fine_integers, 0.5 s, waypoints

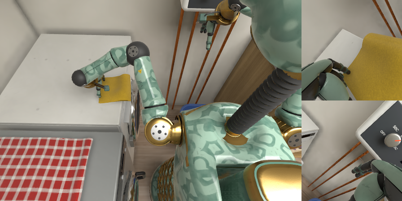R 395 17 1091, 0 0 -100, 100 0 0, 81, tips 13 -10 103, 18 89 104, 3 90 105. L 339 436 862, 1 1 -100, -100 0 -1, 57, tips 11 7 102, 13 -88 104, 5 -37 62. Camera -115 217 1439, 56 -1 -83, 1 -100 2
39468,1696,109147,-22212,-22204,34,8060,1259,-1032,10330,1784,8896,10429,338,8961,10529,33886,43604,86187,-22071,22099,-29,5678,1115,685,10225,1292,-8835,10351,513,-3670,6234

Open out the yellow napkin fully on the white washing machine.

39473,1671,109147,-22198,-22214,3,8060,1258,-1031,10331,1784,8896,10429,337,8961,10529,33565,38579,85987,-22074,22154,-173,5577,1615,585,10325,1333,-8911,10373,513,-3613,6201
